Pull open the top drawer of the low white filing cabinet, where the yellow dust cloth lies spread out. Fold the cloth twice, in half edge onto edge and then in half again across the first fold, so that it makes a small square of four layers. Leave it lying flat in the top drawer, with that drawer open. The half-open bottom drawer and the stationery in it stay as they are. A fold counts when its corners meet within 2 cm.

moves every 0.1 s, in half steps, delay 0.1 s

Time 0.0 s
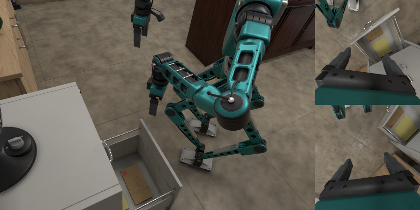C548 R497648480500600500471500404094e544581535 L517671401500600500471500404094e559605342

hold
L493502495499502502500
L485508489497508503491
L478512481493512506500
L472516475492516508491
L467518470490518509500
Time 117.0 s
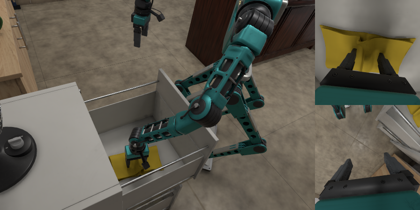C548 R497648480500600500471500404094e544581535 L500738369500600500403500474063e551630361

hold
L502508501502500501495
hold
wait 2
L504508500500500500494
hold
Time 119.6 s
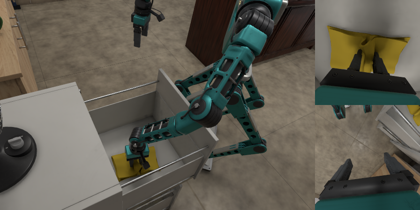C548 R497648480500600500471500404094e544581535 L500738369499600500403499474034e551630361

hold
hold
L503508499
L503508499500500500495
hold
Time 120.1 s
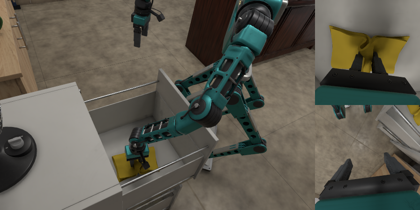C548 R497648480500600500471500404094e544581535 L500738369499600500403499474024e551630361

hold
hold
L504508500501500498494
hold
hold
hold
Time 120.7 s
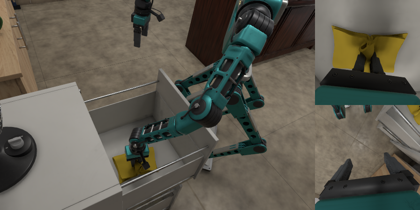C548 R497648480500600500471500404094e544581535 L500738369499600501403500474020e551630361

hold
hold
L504508500498500499497
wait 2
L502506501
hold
L503504499500500500497
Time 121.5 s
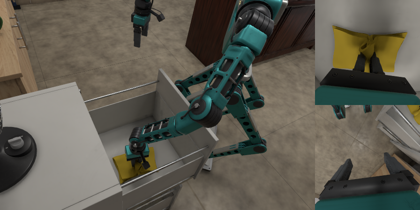C548 R497648480500600500471500404094e544581535 L500738369500600500403500474018e551630361

hold
hold
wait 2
L503500499
L502494501
L502490501500500500497
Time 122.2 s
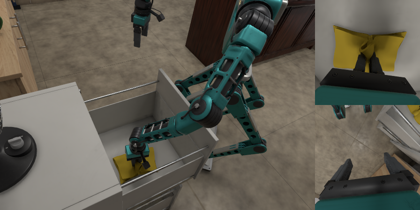C548 R497648480500600500471500404094e544581535 L501737369499600500403499474016e551629360

L502484501
L501482498500500500497
L501480498
L500480500
L498480499
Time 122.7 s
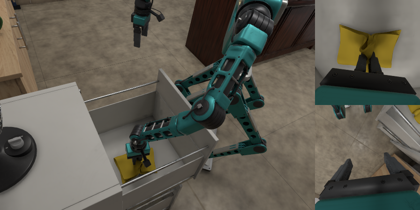C548 R497648480500600500471500404094e544581535 L501733369499600500403499474014e552626356

L499480502
L500480500
L500484500
L500488500
hold
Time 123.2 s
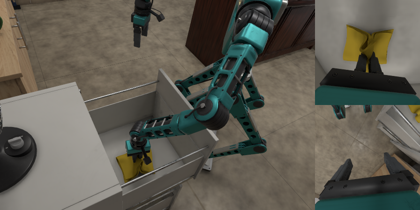C548 R497648480500600500471500404094e544581535 L501728369499600500403499474013e553622354

hold
hold
L500494500
L500488500
L500484500
L500480500
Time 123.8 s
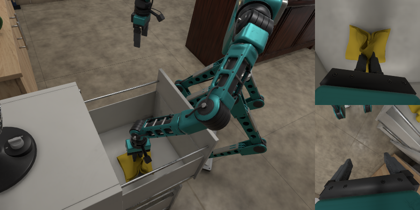C548 R497648480500600500471500404094e544581535 L501725369499600500403499474013e553621352

L500476500
L501476498
L501474498
L500472500
L500472500501500498500
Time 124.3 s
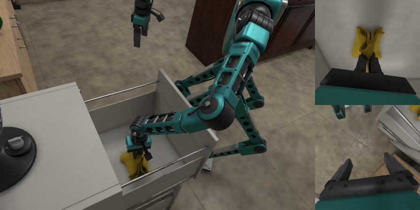C548 R497648480500600500471500404094e544581535 L501719369499600500403499474013e553615349

L501474498
L500476500
L500478500
L497482501
L497486501
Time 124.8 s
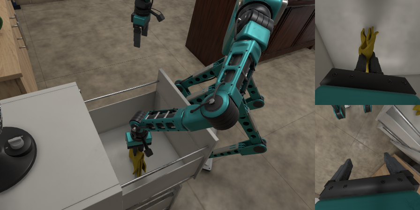C548 R497648480500600500471500404094e544581535 L501712369500600500403500474013e554611347

hold
L500498500
hold
hold
hold
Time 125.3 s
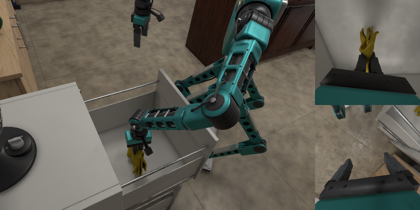C548 R497648480500600500471500404094e544581535 L501711369500600500403500474013e554610346

hold
hold
hold
hold
hold
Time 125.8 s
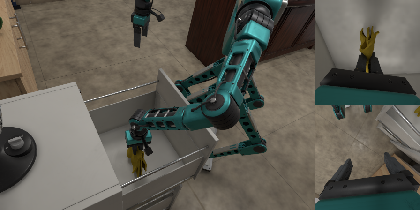C548 R497648480500600500471500404094e544581535 L501711369500600500403500474013e554610346

hold
hold
hold
hold
hold
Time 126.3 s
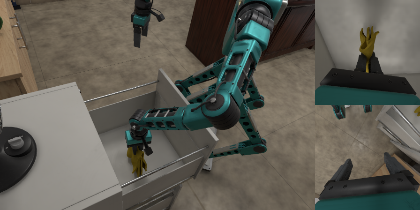C548 R497648480500600500471500404094e544581535 L501711369500600500403500474013e554610346

hold
hold
hold
hold
hold
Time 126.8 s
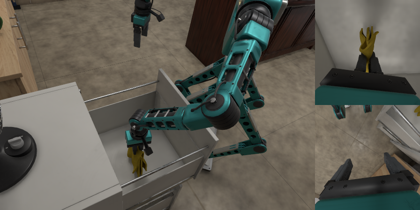C548 R497648480500600500471500404094e544581535 L501711369500600500403500474013e554610346

hold
hold
hold
hold
hold
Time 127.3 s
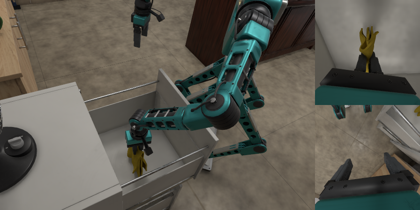C548 R497648480500600500471500404094e544581535 L501711369500600500403500474013e554610346

hold
hold
L486500498498500506500
L470502494498500510500
L459504493498500514500
L451502492496500518500
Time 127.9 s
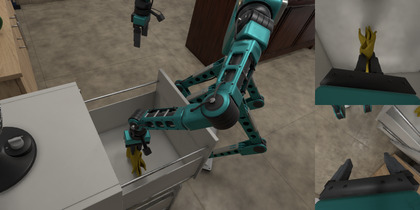C548 R497648480500600500471500404094e544581535 L495711368493600499404493474013e553612347

L445502491494500519500
L439504489493500521500
L436504487495500522500
L433504488496500524500
L433504488494500524500
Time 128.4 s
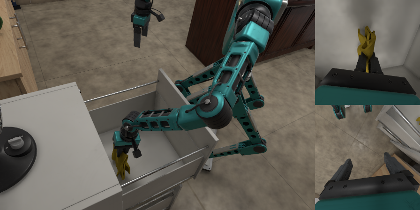C548 R497648480500600500471500404094e544581535 L480712365476597494406475475013e551617351

L438502488495500522500
L443500490495500522500
L449500491494500519500
L458500492495500515500
L468500493497500512500
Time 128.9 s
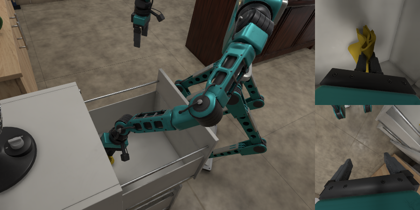C548 R497648480500600500471500404094e544581535 L464713362458590489413457477013e547622357

L482498496499500508500
hold
hold
hold
hold
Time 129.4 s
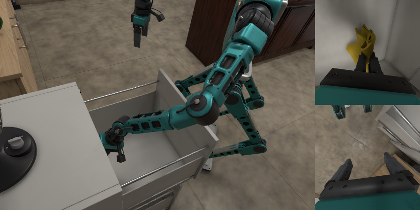C548 R497648480500600500471500404094e544581535 L461713361454588488415453477013e547623358

hold
hold
hold
hold
hold
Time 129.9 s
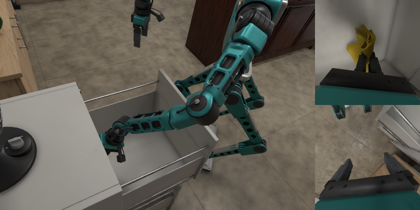C548 R497648480500600500471500404094e544581535 L461713361454588488415453477013e547623358

hold
hold
hold
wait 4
L500492500
L502484501
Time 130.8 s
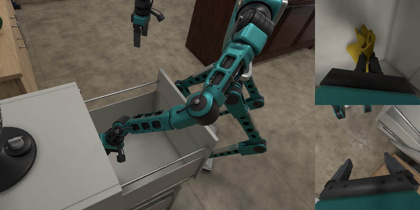C548 R497648480500600500471500404094e544581535 L461713361454588488415453477013e547623358

L504478502
L504476502
L502478501
L503482499
hold
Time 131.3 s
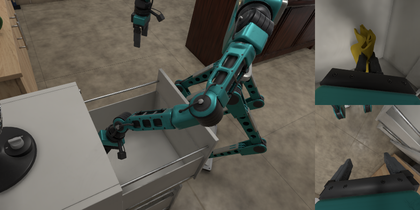C548 R497648480500600500471500404094e544581535 L462707362454588488415453477013e548619354

L500496500
L500500500
hold
hold
hold
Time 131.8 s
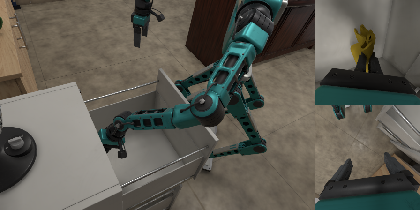C548 R497648480500600500471500404094e544581535 L462706361454588488415453477013e548619354

hold
hold
hold
hold
hold
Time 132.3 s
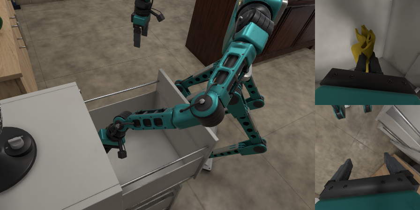C548 R497648480500600500471500404094e544581535 L462706361454588488415453477013e548619354

hold
hold
hold
hold
hold
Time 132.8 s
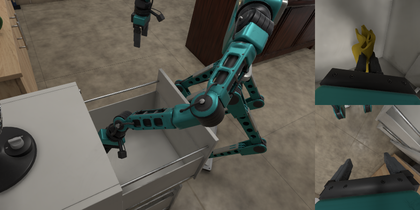C548 R497648480500600500471500404094e544581535 L462706361454588488415453477013e548619354

hold
hold
hold
hold
L538516499
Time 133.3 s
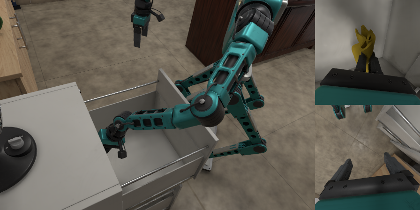C548 R497648480500600500471500404094e544581535 L462706361454588488415453477013e548619354

L577534499
L596546500501500498500
L596548505502500496500e532492477
L592550509501500494500
L590552513501500492500
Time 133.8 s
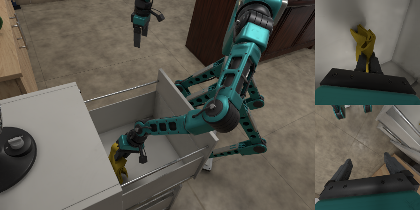C548 R497648480500600500471500404094e544581535 L489719364458590489413456477013e558617348

L584552517501500492500
L573550519502500490500
L559546515502500490500
L546538509502500490500
L530524506503500493500
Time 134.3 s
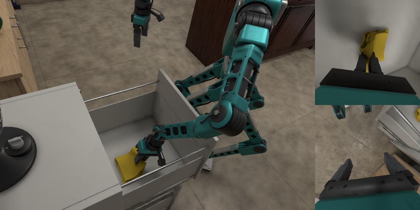C548 R497648480500600500471500404094e544581535 L505731368465593491410463476013e563622348

L514512502502500494500
L506506501
hold
hold
hold
Le487492501
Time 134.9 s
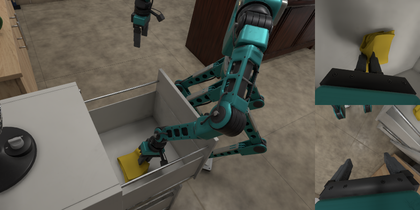C548 R497648480500600500471500404094e544581535 L507732368467594492409466475013e563623349

Le476484500
Le471482501
Le472482503
Le472484503
Le474484504
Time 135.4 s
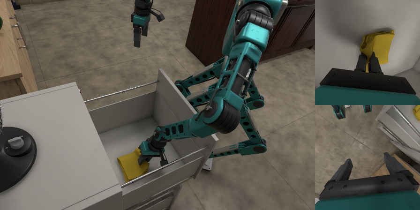C548 R497648480500600500471500404094e544581535 L507732368467594491409465475013e556618349

L502500501e473486506
Le475486507
Le475488507
Le474488509
Le476488509
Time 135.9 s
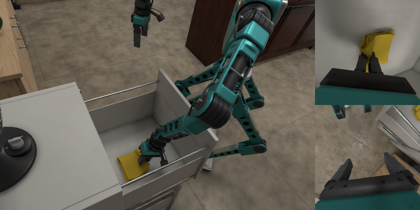C548 R497648480500600500471500404094e544581535 L507732368467594492409465475013e549615351

Le476488509
Le476490511
Le475490513
Le477490514
hold
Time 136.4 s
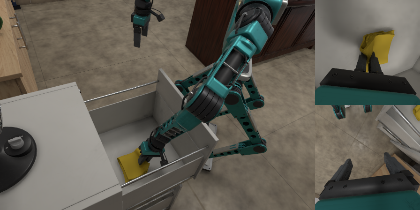C548 R497648480500600500471500404094e544581535 L507732368467594492409466475013e543612354

hold
hold
L500502500499500502500
L497502501498500506500
L496502500497500507500
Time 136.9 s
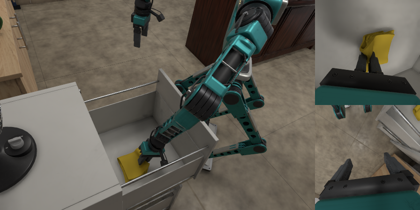C548 R497648480500600500471500404094e544581535 L506733368465593491410463476013e543612354

L496502500499502508500
L494502498498500510500
L494502498497500512500
L492502499497500512500
L492504499497500512500
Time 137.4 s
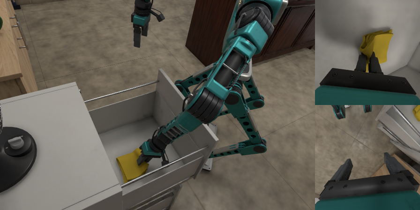C548 R497648480500600500471500404094e544581535 L505733367455589488414453477013e545615354

L490504498496500514500
L488502497497500516500
L486502496497500516500
L486502498496500514500
L482500496496500514500
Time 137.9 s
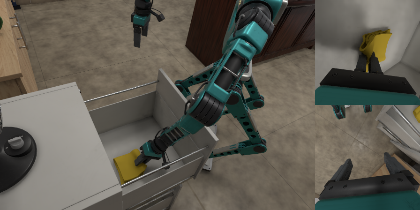C548 R497648480500600500471500404094e544581535 L501734367444581485422442479013e548620355

L479500493495500515500
L476502494497500516500
L478502495498500514500
L477500492496500514500
L476500494496500514500e494516515
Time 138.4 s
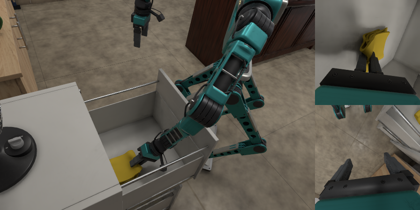C548 R497648480500600500471500404094e544581535 L495734365433572482430431481013e549624358

L476502494497500512500
L476500496497500512500
L476498496497500512500
L477500497498500510500
L483500495497500507500
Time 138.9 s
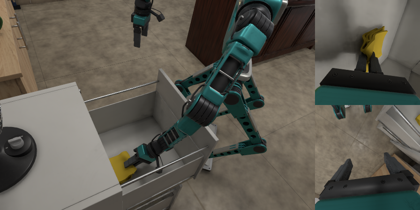C548 R497648480500600500471500404094e544581535 L489734363427565481437424483013e548628362

L486500496498500506500
L492500499
hold
L498500499
hold
L500498500
